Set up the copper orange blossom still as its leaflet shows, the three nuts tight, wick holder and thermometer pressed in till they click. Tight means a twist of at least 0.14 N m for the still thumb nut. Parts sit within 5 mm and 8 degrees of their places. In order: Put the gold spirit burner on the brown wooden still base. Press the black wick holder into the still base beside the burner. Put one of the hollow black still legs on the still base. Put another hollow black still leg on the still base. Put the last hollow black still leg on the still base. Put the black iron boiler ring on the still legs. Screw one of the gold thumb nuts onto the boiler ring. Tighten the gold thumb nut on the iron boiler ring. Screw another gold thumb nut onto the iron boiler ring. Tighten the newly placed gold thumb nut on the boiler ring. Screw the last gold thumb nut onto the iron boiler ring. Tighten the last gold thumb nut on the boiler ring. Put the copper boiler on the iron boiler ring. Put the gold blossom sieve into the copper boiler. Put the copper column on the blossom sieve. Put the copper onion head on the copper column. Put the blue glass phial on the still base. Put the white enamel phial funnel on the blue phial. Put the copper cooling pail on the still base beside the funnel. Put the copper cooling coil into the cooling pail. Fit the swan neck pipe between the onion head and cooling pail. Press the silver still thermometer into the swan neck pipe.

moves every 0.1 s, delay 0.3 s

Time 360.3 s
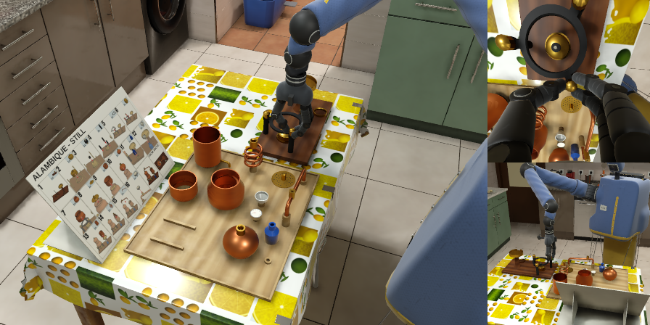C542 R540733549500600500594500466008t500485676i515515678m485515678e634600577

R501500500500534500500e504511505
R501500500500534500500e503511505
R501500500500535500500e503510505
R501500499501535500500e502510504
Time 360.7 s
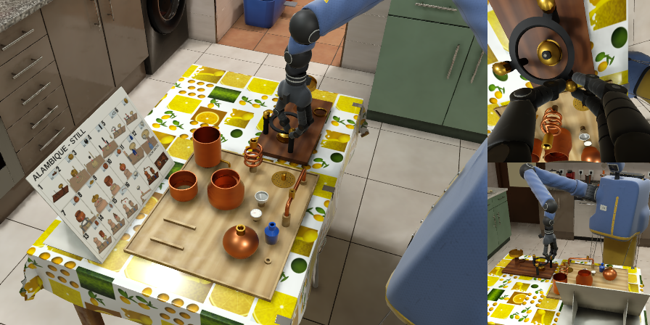C542 R540733549500600500576500435008t500485676i515515678m485515678e635602578

R501500499501534500500e502510504
R501500499500534500500e503510504
R501500499500534500500e502510504
R501499499500534500500e502510504
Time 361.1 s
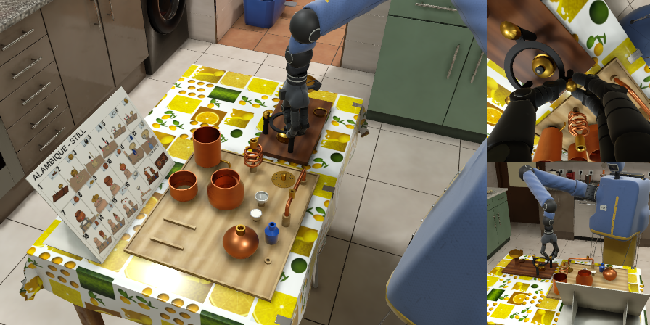C542 R540733549500600500527500404008t500485676i515515678m485515678e636605580

R501499498500535500500e502509503
R500500498500534500500i500491496m500491497e501509503
R501499498500534500500e501509503
R501499498500534500500e502509503
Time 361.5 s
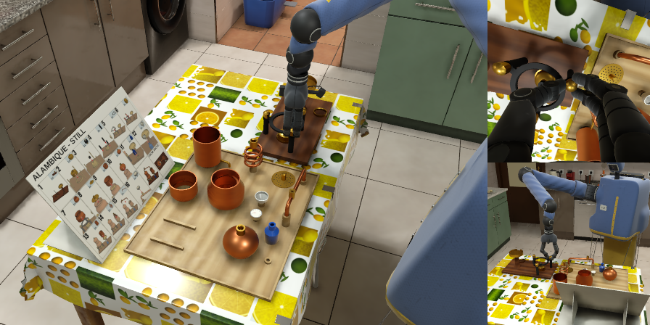C542 R541733549500600500476500403008t500485676i515515678m485515678e637608581

R501499498500534500500e502510503
R501499498500535500500e501509503
R500500497500534500500e498498499
R500500497500533500500e497491496
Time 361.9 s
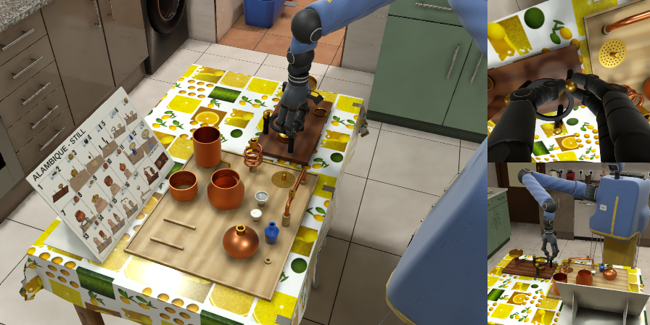C542 R541733549500600500431499428008t500484676i515515677m485515678e638611582

R500499498500534500500e498497498
R500499498500534500500e500505501
R500499498500534500500e500509503
R499499498500533500500e500509503
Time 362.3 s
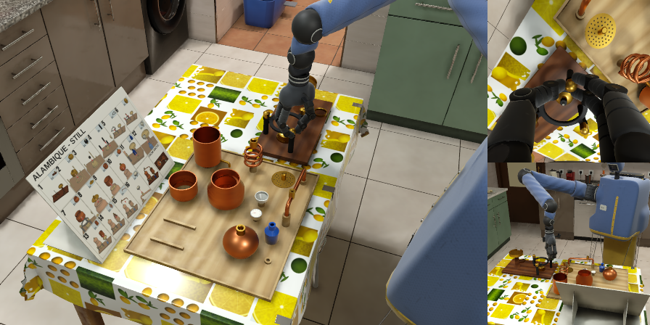C542 R542733548500600500404500473008t500484676i515514677m485515678e638610582

R499500498500534500500e500509502
R499499498500533500500e501509502
R499499498500529500500e500508502
R499500498500524500500e500507502
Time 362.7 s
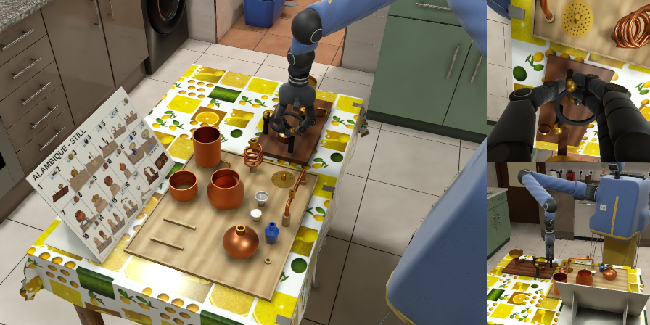C542 R542733548500600500403500525008t500484676i515514677m485514677e638612583

R499500499500517500500e500505502
R499499499500512500500
R500500499500506500500
R500500499500502500500t500511496i500493498m500493498
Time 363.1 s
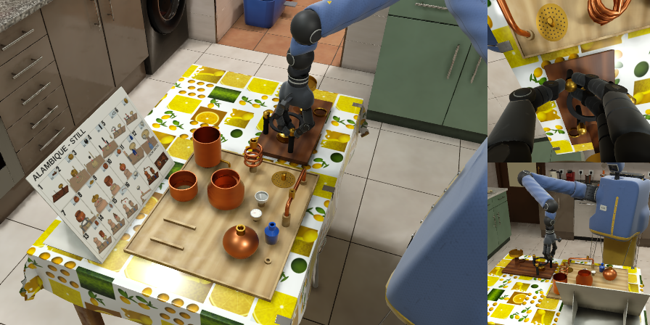C542 R541733548500600500424500565008t500484676i515514677m485514677e638614583

hold
hold
Rt500506498i500497499m500496499
Rt500500499i500500499m500500499
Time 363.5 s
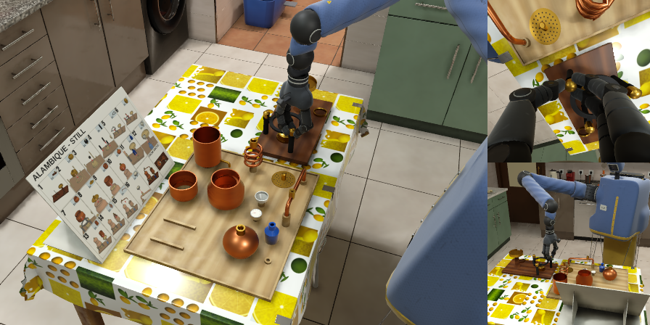C542 R541733548500600500432500573008t500484676i515514677m485514677e638615583

Rt500499500i500502500m500501500
Rt500498500i500503500m500503500
Rt500497500i500504500m500504500
Rt500493500i500508500m500508500
Rt500493500i500509501m500509501
Rt500496500i500505501m500505501
hold
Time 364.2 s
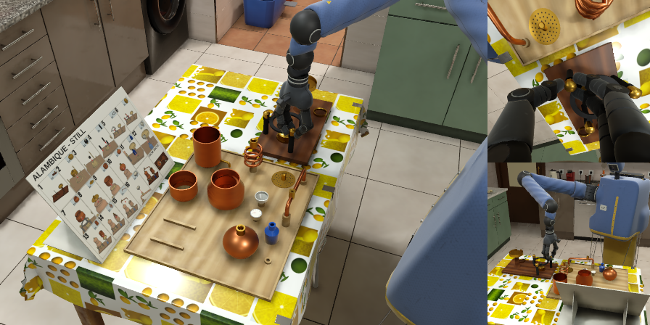C542 R541733548500600500432500573014t500481677i515517677m485517677e638615583

hold
R500498499500496500500
R500499499500491500500
R500499499500484500500
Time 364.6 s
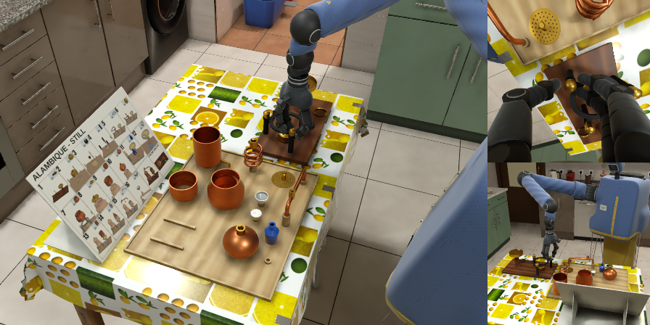C542 R541734548500600500432500573027t500475677i515525678m485524678e638615583

R500499499500477500500
R501499499500470500500e500495498
R501498499501463500500e500492497
R500498499500459500500e500494498
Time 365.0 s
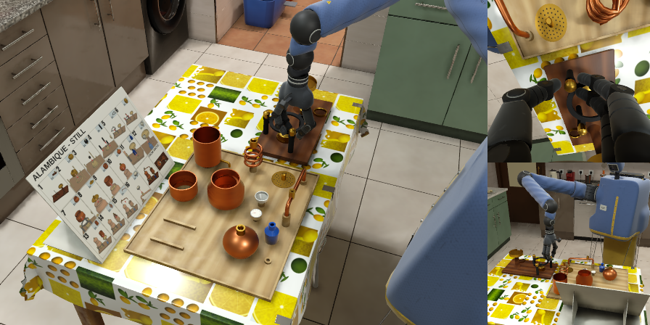C542 R541734548500600500419500559027t500475677i515524678m485524678e638615583

R500499500500458500500e500495499
R500499500500458500500e500494498
R499498499500458500500e499494498
R499498500500458500500e499494498
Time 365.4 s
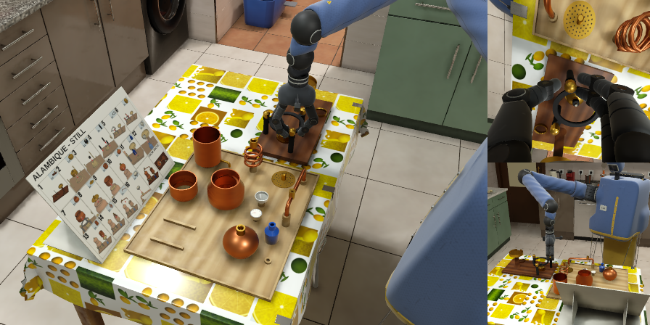C542 R541734548500600500400500505027t500475677i515524678m485524678e637612582

R500499500500458500500e499494498
R500499500500458500500e499494498
R499498499500458500500e499493497
R499499499500458500500e498494497
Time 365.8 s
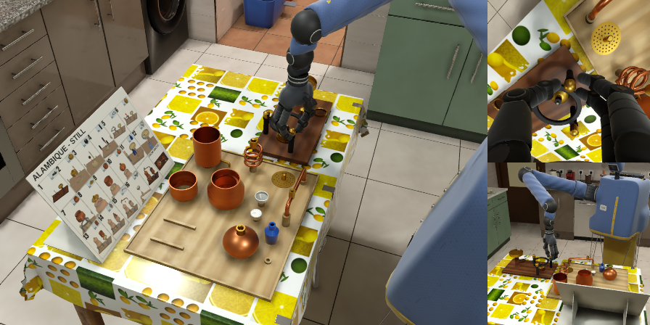C542 R541733549500600500418500443027t500475677i515524678m485524678e637608581

R499499499500457500500e498494497
R498498499500458501500e498493497
R499499499500458501500e498493497
R499498499500458500500e497493497
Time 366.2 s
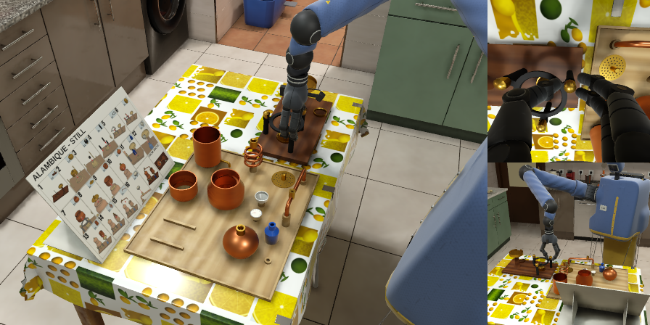C542 R541734549500600500462500408027t500475676i515524678m485524678e636604579

R499498499501459500500e496493496
R499498498501458500500e497492496
R499498498500458500500e500501500
R500499498500458500500e503510505
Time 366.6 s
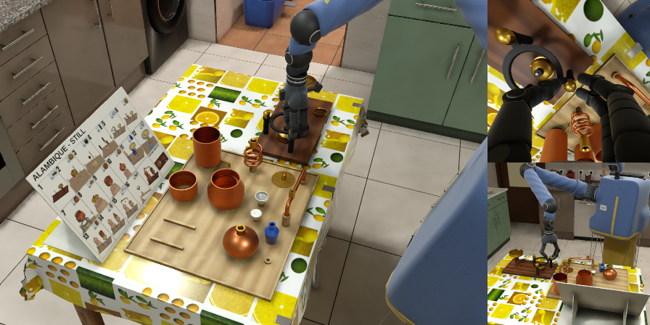C542 R540733549500600499533499406027t500475676i515524678m485524678e634600577

R500499498500458500500
R499498498500458500500
R499498497500458500500
R500499497500458500500e502507504
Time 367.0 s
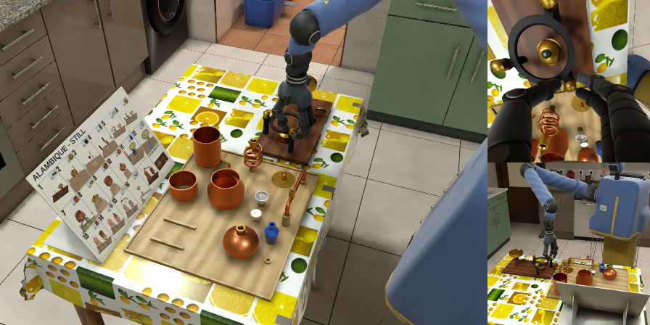C542 R540733549500600500579500439027t500475676i515524678m485524678e634599577

R501499498500459500500e502509505
R500499499500462500500e500501500
R499498498500467500500e498495497
R500498498500474500500e499496498
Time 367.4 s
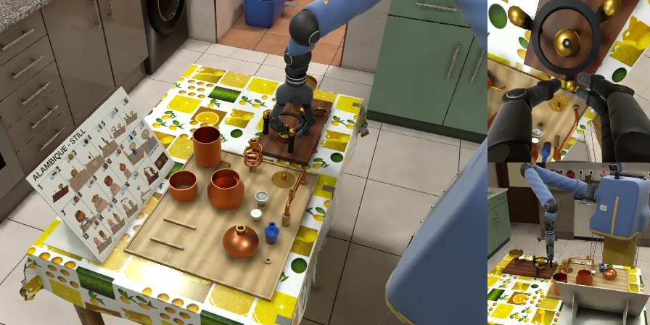C542 R540733548500600500600500500027t500475676i515524678m485524678e633599577

R500498498500481500500e500497499
R501499499500489500500
hold
hold
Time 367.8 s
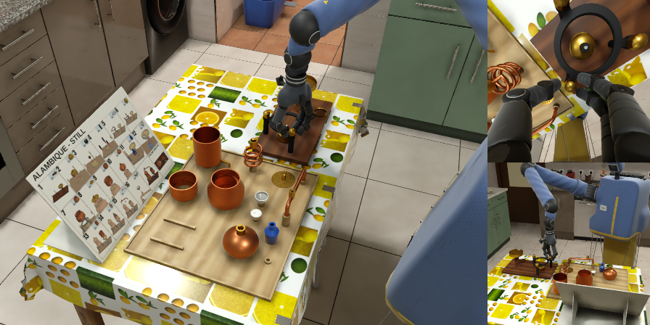C542 R540733548500600500587500549027t500475676i515524678m485524678e633597576

hold
Rt500505500i500496500m500494500
hold
Rt500505500i500496500m500494500
Rt500505500i500496500m500494500
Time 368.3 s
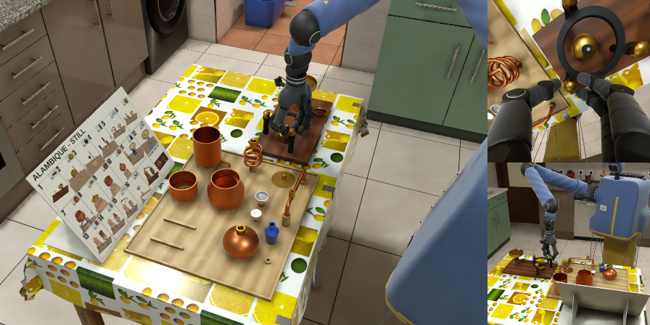C542 R540733548501600500582500557027t500475676i515524678m485524678e633597575

Rt500505500i500496500m500494500
Rt500499500i500496500m500494499
R500499498500502500500t500499500i500495500m500499499
R500499499500507500500
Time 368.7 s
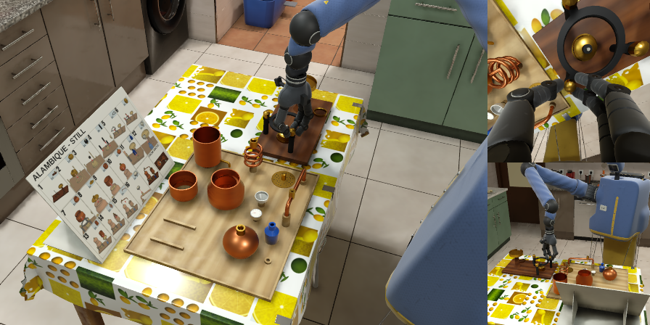C542 R540733548500600500582500557015t500481677i515520678m485517679e633597575

R500499499500513500500t500501499i500501500m500498499
R499499499501519500500t500505498i500498499m500494498
R500499499501525500500t500510496i500494497m500491497
R500499499500530500500t500512496i500492497m500488496e503508505
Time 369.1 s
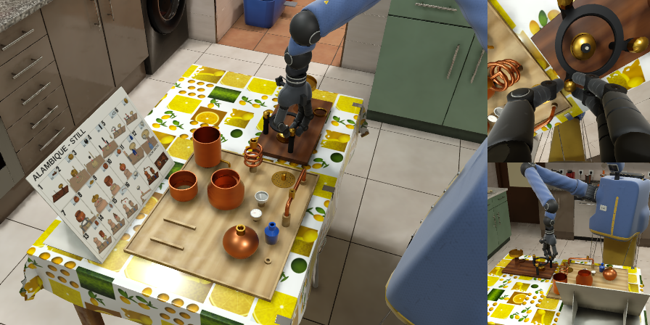C542 R540733548500600500585500553013t500480677i515515678m485516678e633597576

R500499499500534500500e503508505
R500498499500535500500e503509505
R500498500500534500500e503510505
R500499499500535500500e502510504
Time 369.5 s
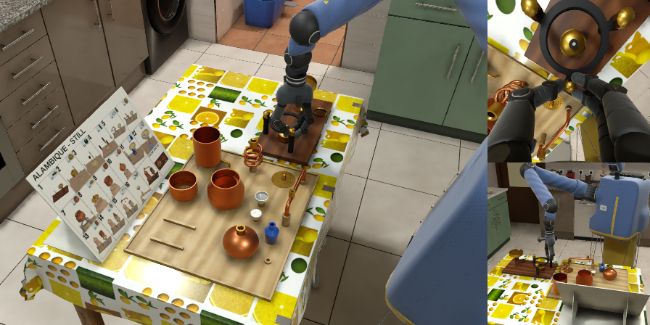C542 R540733548500600500599500512009t500483676i515514677m485515678e633600577

R500499499501535500500
R500498499501535500500
R500499499500534500500
R500499499500534500500e503509504
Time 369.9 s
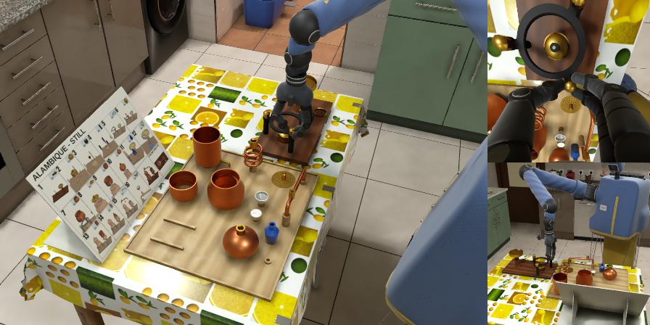C542 R540733549500600499591500459009t500483676i515514677m485515678e635603579

R500498499500535500500e502507503
R500499499500535500500e502508503
R500499498500534500500e502509504
R500499498500535500500e502509504
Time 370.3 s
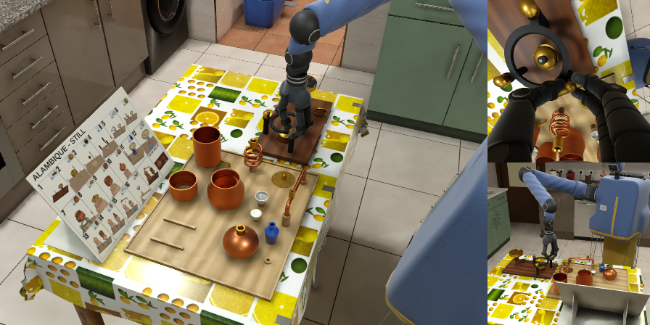C542 R540733549500600500558500418009t500483676i515514677m485515678e636607580

R500499498500535500500e502509503
R500499499500534500500e502509503
R500499499500534500500
R500499499501535500500
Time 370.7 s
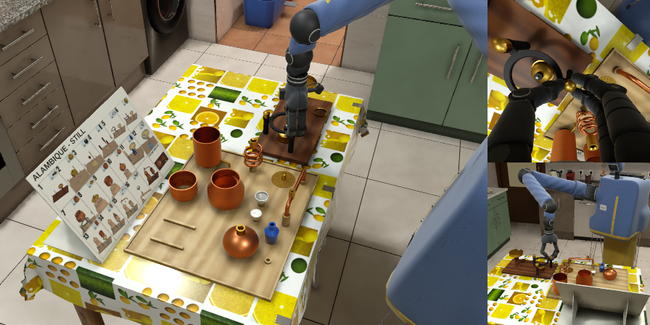C542 R541734549500600499507499400009t500483676i515514677m485515678e637610582

R500499499501535500500e501505501
R500498498500535500500e499491497
R500498498500535500500e499491497
R500498498500535500500e501501500
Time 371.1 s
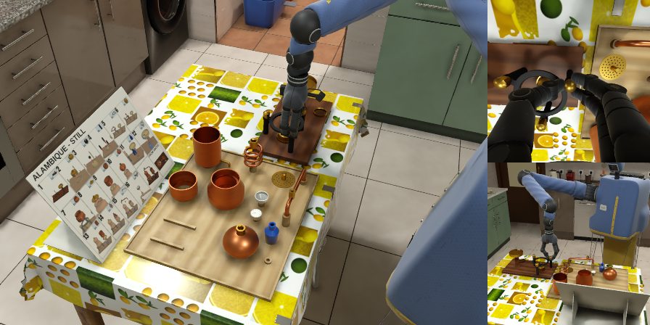C542 R541734549500600500456500410009t500483676i515514677m485515678e638613583

R500498498500535500500e502507503
R500498498500535500500e502508503
R500499498500535500500e501508503
R500499498500534500500e500499500
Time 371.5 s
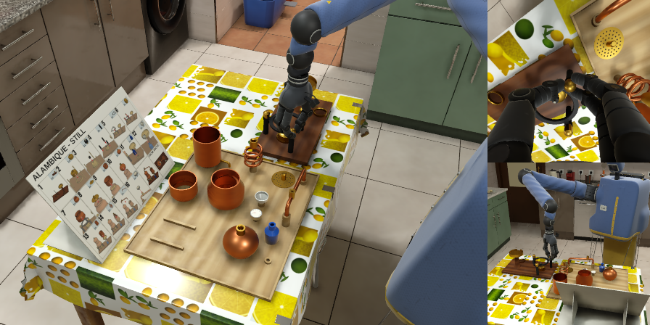C542 R541734548500600500416500446008t500483676i515513677m485514678e637611582

R499499498500535500500e498491497
R500499498500535500500e499497498
R499498498500534500500i500496499m500489496e501505502
R499499498500534500500e501508503
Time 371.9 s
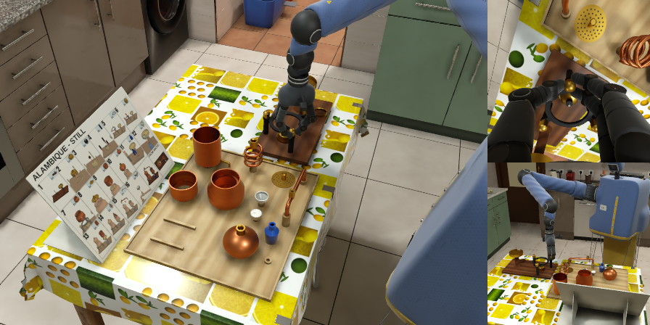C542 R541734548500600500400500497008t500483676i515513677m485514678e637612582

R499499498500532500500e501508503
R499499498500527500500e501508503
R500499498500521500500e501507502
R500499498500515500500e501505502
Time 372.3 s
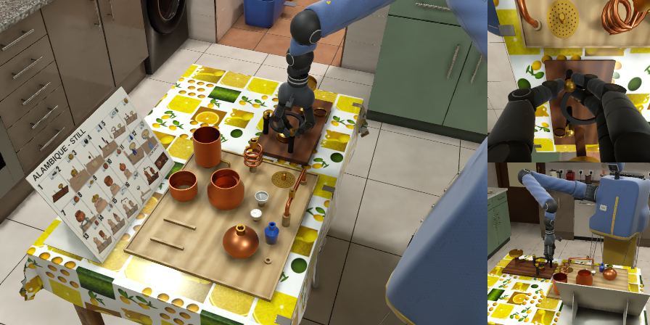C542 R541734548500600500412500547008t500482676i515513677m485514678e637611582

R500499498500510500500
hold
hold
Rt500508497i500497499m500492497
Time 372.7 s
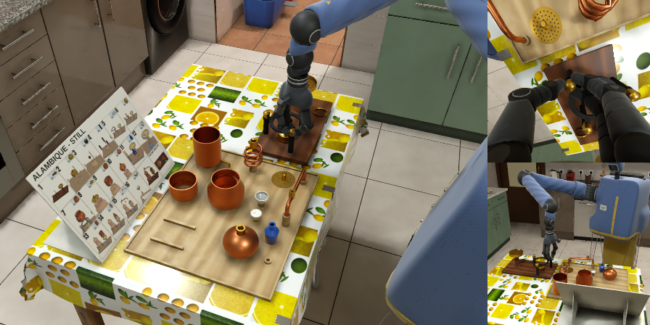C542 R541734548500600500430500571008t500483676i515513677m485514678e637613583

Rt500503499i500499500m500497499
Rt500499500i500501500m500501500
Rt500498500i500502500m500502500
R500499499t500497500i500503500m500503500
Rt500496500i500504500m500504500
Rt500493500i500510500m500509500
Rt500496500
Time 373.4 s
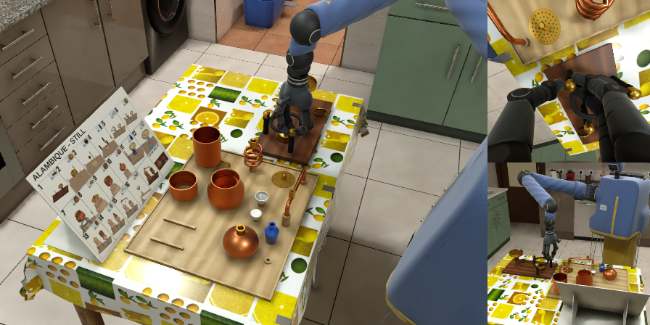C542 R541734548500600500431500572012t500481677i515515677m485517679e637613583

Ri500505501m500505500
hold
hold
R500498499500494500500m500499500
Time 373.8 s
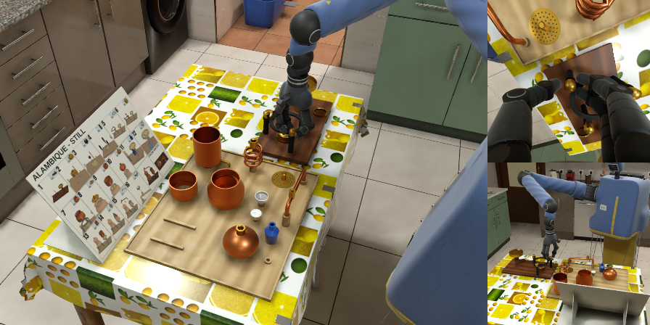C542 R541734548500600500431500572026t500475677i515524678m485524678e637613583

R500498499500487500500
R500499499500480500500
R500499499500474500500e500496498
R500498499500467500500e500493497
R501498499501461500500e500494498
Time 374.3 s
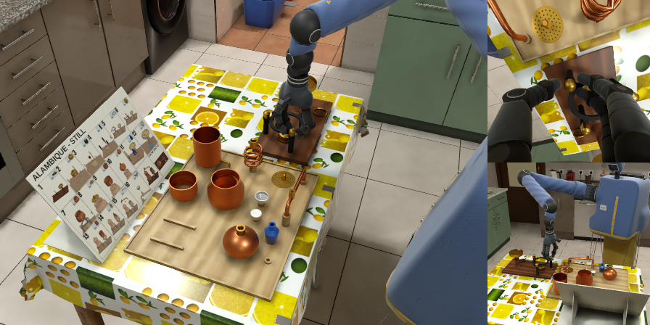C542 R541733548500600500424500565027t500475677i515524678m485524678e637613583

R501498500501459500500e501494499
R500499500500458500500e500494498
R500499500500458500500e500494498
R500498500500457500500e500494498
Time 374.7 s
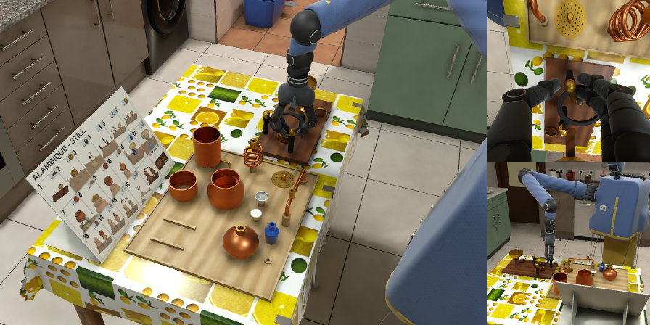C542 R541733548500600500402500521027t500475677i515524678m485524678e637610582

R499498500500457500500e499494498
R499499500500458500500e498494497
R499499499500459500500e498493497
R499499498500458500500e497494497
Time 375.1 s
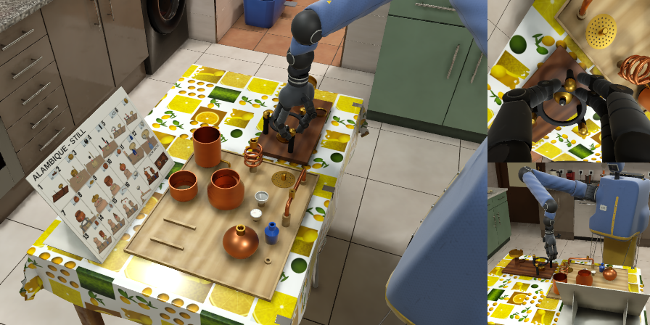C542 R541733549500600500410500457027t500475677i515524678m485524678e637606581

R499498499500458500500e497493497
R500499500500458500500e498493497
R499498499500458500500e498493497
R499498498501458500500e497493496
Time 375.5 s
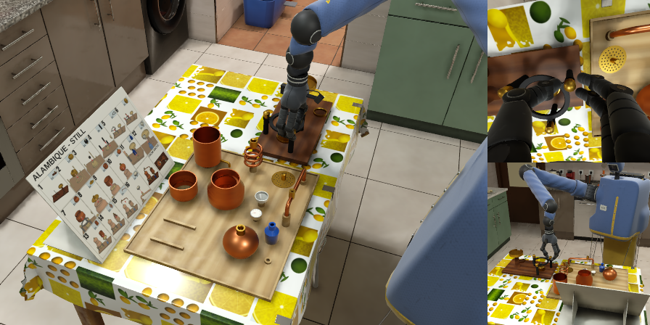C542 R541733549500600500454500411026t500475676i515524678m485524678e635603579

R499498498501458501500e497494497
R499499498500458500500e501507504
R499499499500458500500e502510505
R499499499500458500500e499501500
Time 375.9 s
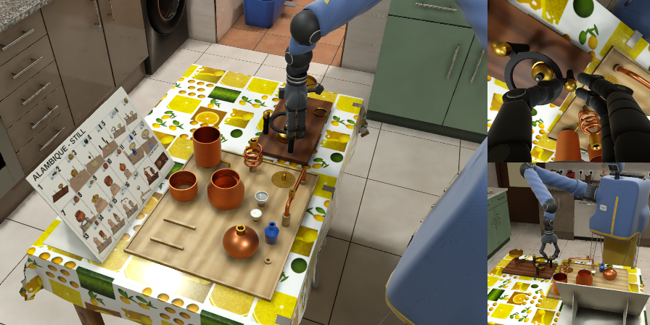C542 R540733549500600500517500402026t500475676i515524678m485524678e634599577

R499498497500458500500t500499500e497494496
R499498496500459500500e498496497
R500499497500458500500e502509504
R500499498500458500500e502509505
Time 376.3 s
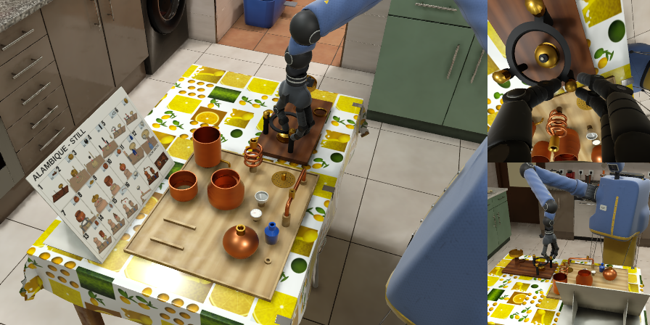C542 R540733549500600500574500433026t500475676i515524678m485524678e634599577

R501500499500458500500e499499500
R500498498500459500500e497493497
R500498498501464500500e499497498
R500499499501471500500e503511505
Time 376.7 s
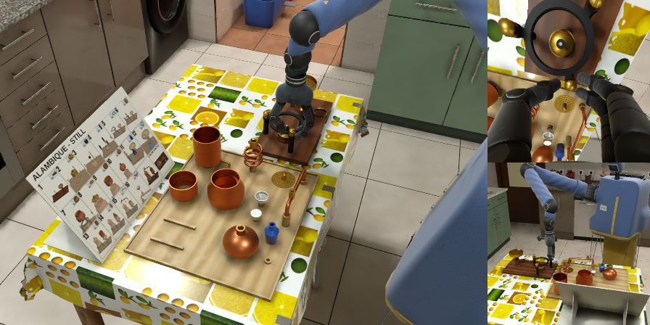C542 R540734548500600499600500491027t500474676i515524678m485524678e633599577

R500499498500478500500e504513507
R501499499500485500500
R500499499500492500500
hold
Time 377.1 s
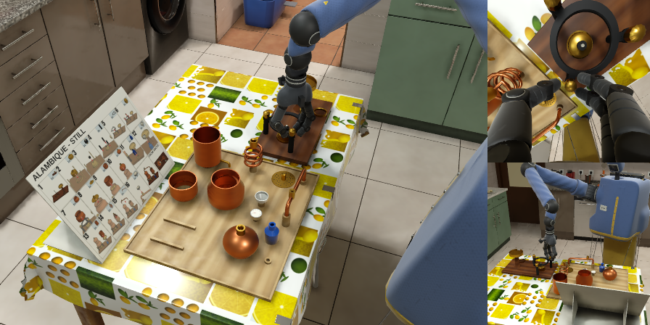C542 R540733548501600500589499545027t500474676i515524679m485524678e633599576

hold
hold
hold
Rt500505500i500494500m500495500
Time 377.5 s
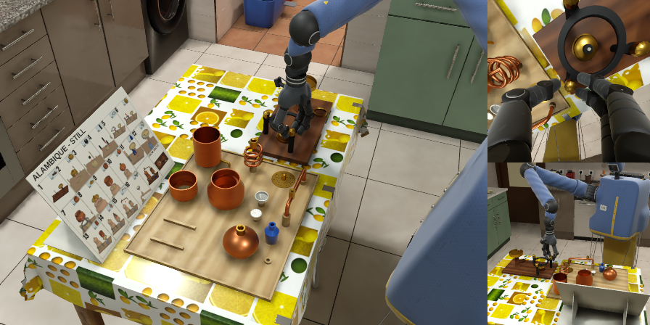C542 R540734548500600500582500558027t500474676i515524679m485524678e633599577

hold
Rt500505500i500494500m500495500
Rt500505500i500494499m500495500
Rt500505500i500494499m500495500
Rt500505500i500494500m500494500
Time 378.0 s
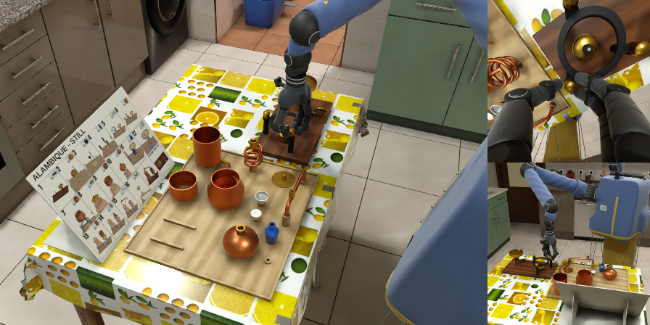C542 R540734548500600500582500558019t500478676i515520679m485520678e633599577

Rt500501499i500498499m500498499
Rt500505498i500495498m500495498
R500499498t500510495i500492496m500492496
Rt500511495i500491496m500491496
R500498498500502500500t500511496m500491497
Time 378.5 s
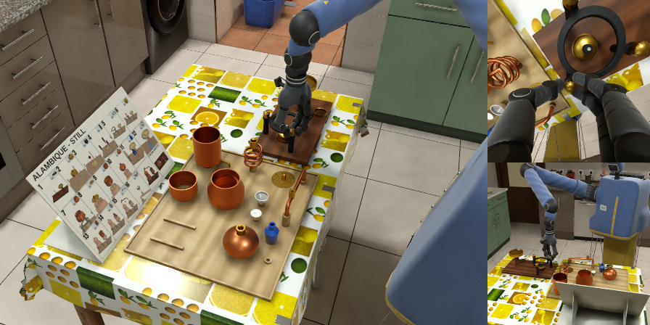C542 R540733548500600500582500558012t500482677i515516679m485516679e633599577

R500498499500507500500
R500498499500513500500
R500498499500518500500
R500498499500524500500
R500497499501530500500e502507503
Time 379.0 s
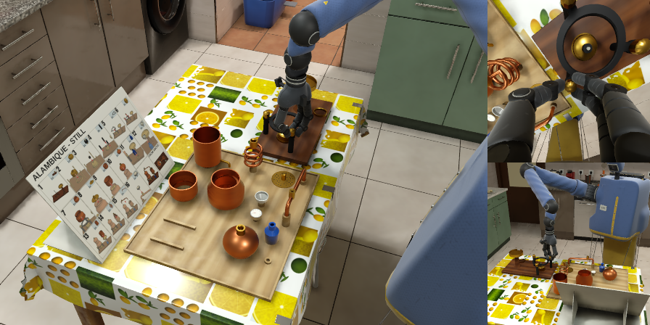C542 R540734548501600500584500554009t500483676i515515678m485515678e633600577

R500497499501533500500e502506503
R500498499500534500500e503508504
R500498500500535500500e503509505
R500498500500535500500e503510504
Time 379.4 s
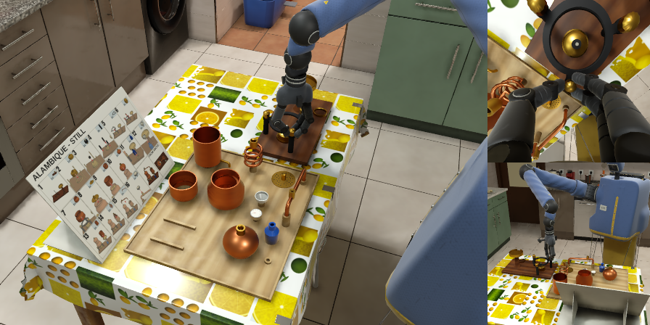C542 R540734548500600500598500520009t500483676i515515678m485515678e634603578

R500498499500535500500e503510504
R500497499500534500500e503509504
R500498499501535500500e502509504
R501498499501535500500e502509503
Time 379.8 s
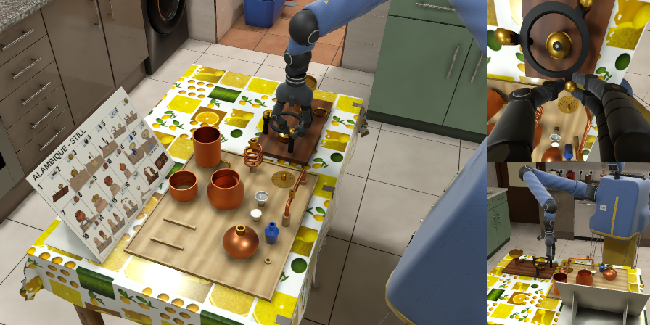C542 R540734549500600499594500467009t500483676i515515677m485515678e635606580

R501498498500535500500e502509503
R500498498500535500500e502509504
R500498499500534500500e502509503
R500498499500534500500e502508503
